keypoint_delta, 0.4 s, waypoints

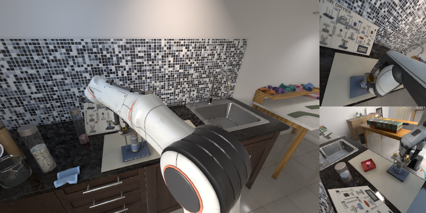R -189 424 572, 2 100 -1, 27 1 96, 21, tips 22 37 176, 22 97 178, 9 61 104, -14 57 94, -30 56 85. Camera 618, 0 46 89, 100 0 0

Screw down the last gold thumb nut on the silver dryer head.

R502499497520501499470500507t500500500i500499500m500502501r500500500l500500500
